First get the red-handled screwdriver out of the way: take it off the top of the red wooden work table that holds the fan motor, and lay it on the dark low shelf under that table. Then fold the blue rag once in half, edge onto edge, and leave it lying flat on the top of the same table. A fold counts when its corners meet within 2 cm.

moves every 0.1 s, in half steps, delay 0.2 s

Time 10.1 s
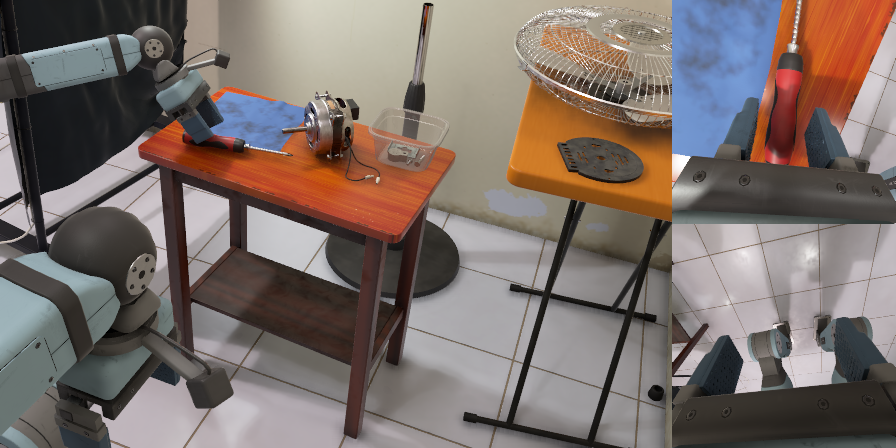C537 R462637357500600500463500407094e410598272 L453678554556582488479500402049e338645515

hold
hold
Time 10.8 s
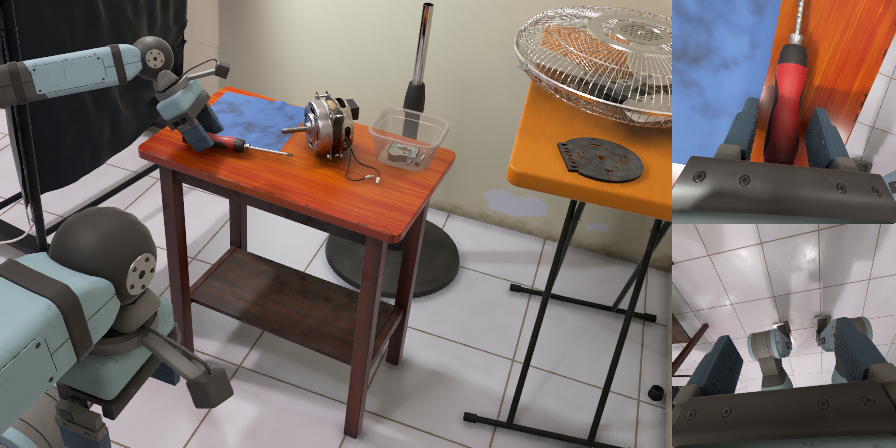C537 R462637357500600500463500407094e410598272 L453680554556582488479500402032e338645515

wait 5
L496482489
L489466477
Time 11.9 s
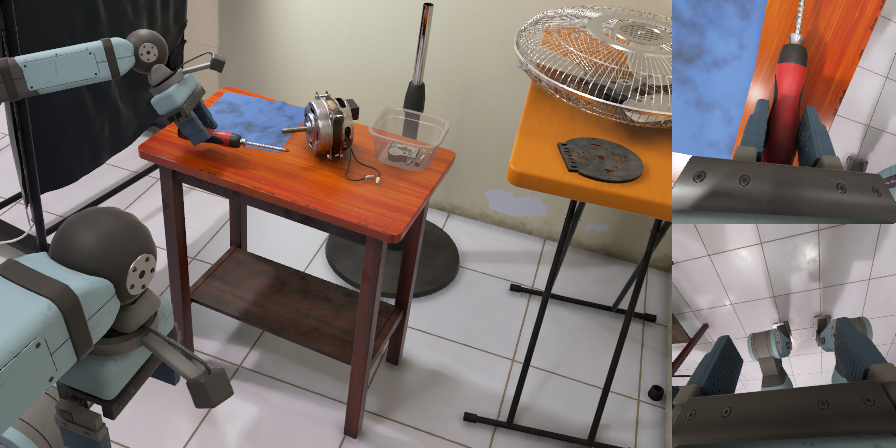C537 R462637357500600500463500407094e410598272 L451673546556582489479500402031e332644511

L480504403498498499500
L480506403498498499500e469516435
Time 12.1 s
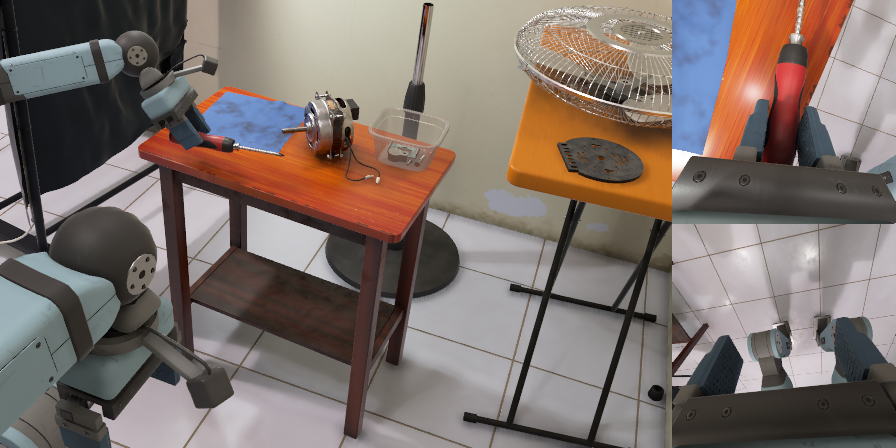C537 R462637357500600500463500407094e410598272 L449672536556582489480500402031e328645506

L480506406e473516435
L483504415500498500500
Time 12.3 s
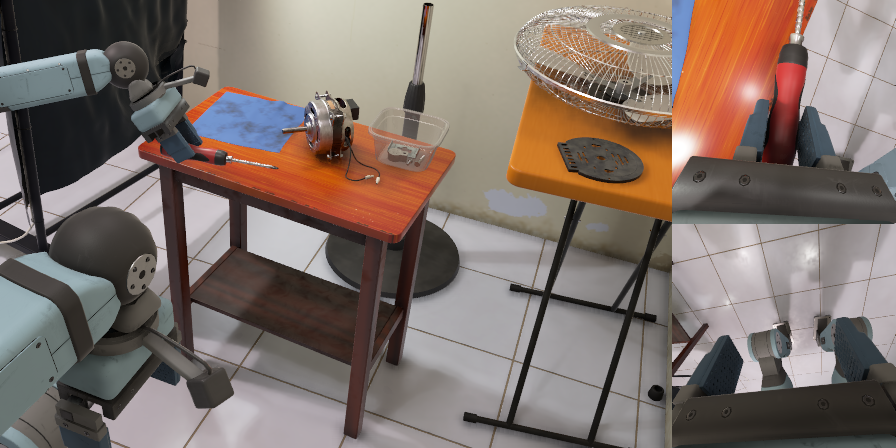C537 R462637357500600500463500407094e410598272 L446673525556582489481500402031e325647499

L489504434
L493502455
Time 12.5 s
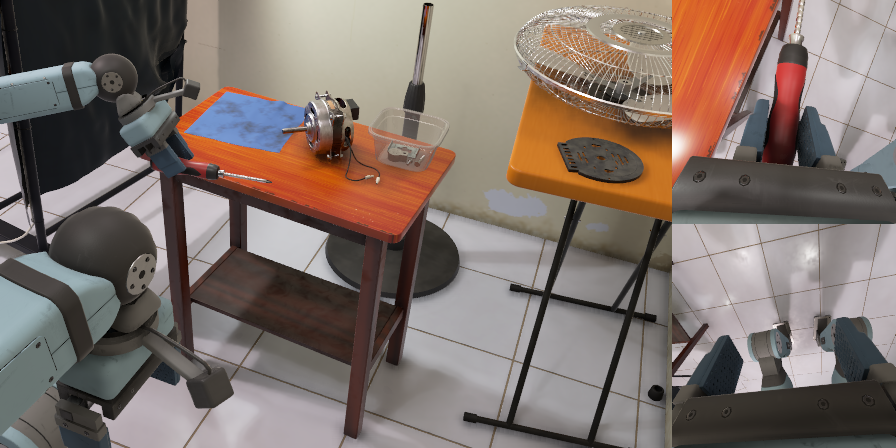C537 R462637357500600500463500407094e410599272 L444674515557582490482500402031e322648492

L495500479
L498500493
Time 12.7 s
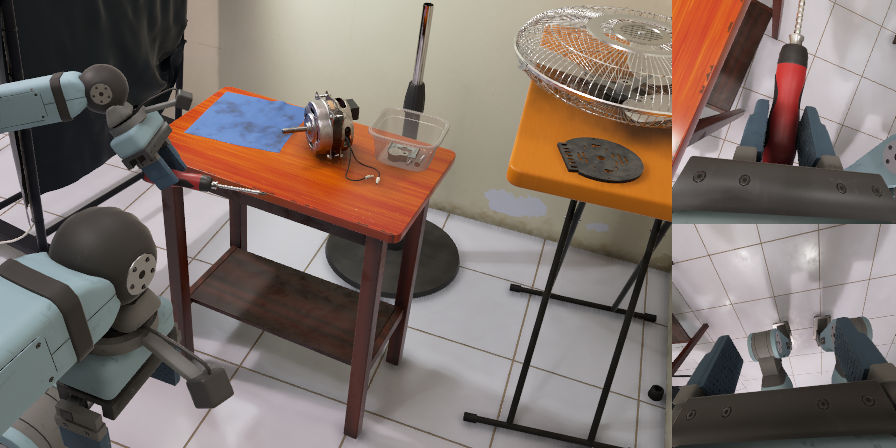C537 R462637357500600500463500407094e410599272 L443674507557582490482501402031e320649489

hold
hold
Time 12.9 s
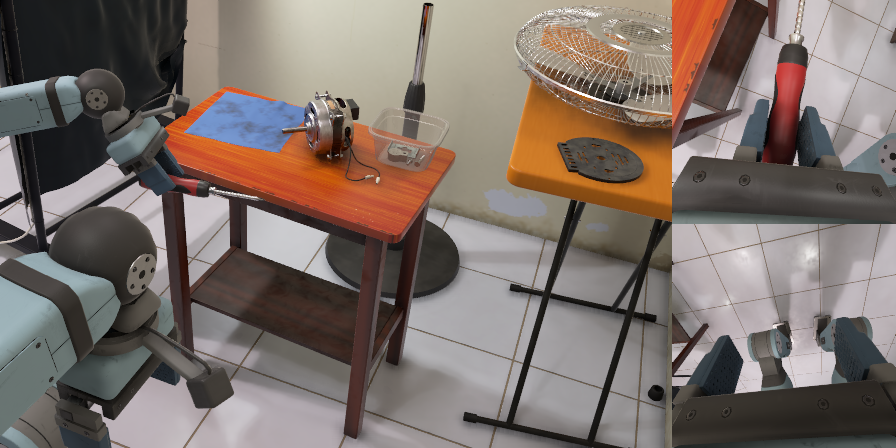C537 R462637357500600500463500407094e410599272 L443674507557582490482500402031e320649488

hold
R500508500e500508500 L500508500e501510498
R500522500e500522500 L500522500e501522498
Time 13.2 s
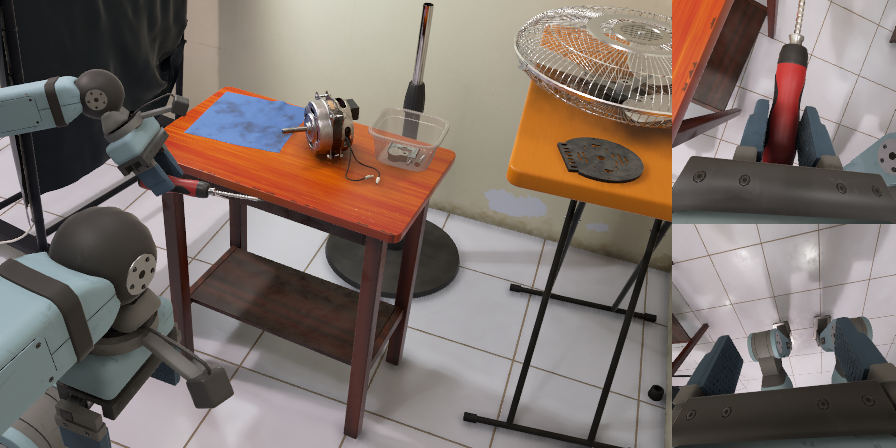C537 R462637357500600500463500407094e410599272 L443674507557582490482500402031e320649488

R500536500e500536500 L500536500e501536498
R500546500e500544500 L500546500e500542497
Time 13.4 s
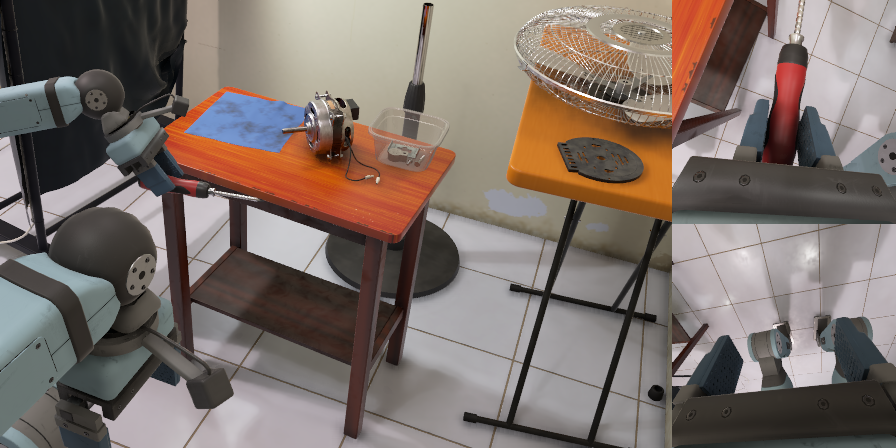C537 R462638357500600500463500407094e410601272 L443676507557582490482500402031e320651488

R500552500e499546502 L500550500e500544497
R500548500e500544500 L500546500e501542498
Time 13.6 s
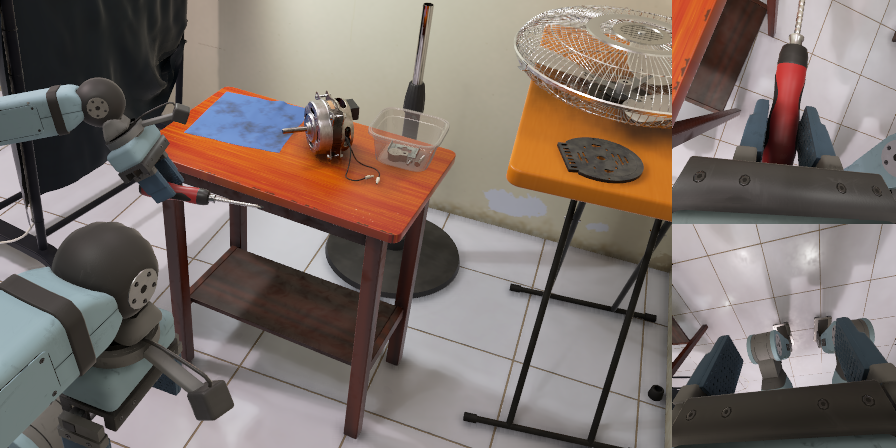C537 R462643357500600500463500407094e410606272 L443680507557582490482500402031e320656487

R500542500e500542500 L499542502e500540500
R500540500e500540500 L499540502e500540500
